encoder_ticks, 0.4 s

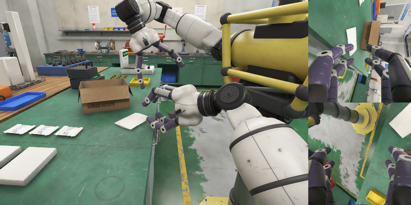R joints -46 128 57 117 -40 95 -116, 411 -347 205, -47 7 -88, 87 -14 -47, 202, tips 29 -117 235, 29 117 235, -29 116 235, -29 -116 235. L joints 45 26 -67 139 -161 62 38, 511 -143 91, 50 -79 -35, 18 -30 94, 42, tips 30 33 234, 29 -34 235, -29 -33 234, -29 34 235. Torso joints 561. Camera 698 477 376, -27 -89 -36, -96 29 1
1529,3505,2695,3382,1591,3128,727,202,29,-117,235,29,117,235,-29,116,235,-29,-116,235,2554,2340,1291,3629,217,2757,2484,42,30,33,234,29,-34,235,-29,-33,234,-29,34,235,561

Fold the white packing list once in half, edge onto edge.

1524,3517,2700,3379,1599,3117,732,202,29,-117,235,29,117,234,-29,117,235,-29,-116,235,2446,2311,1347,3637,185,2736,2396,41,30,33,234,29,-34,234,-29,-32,234,-29,34,235,560
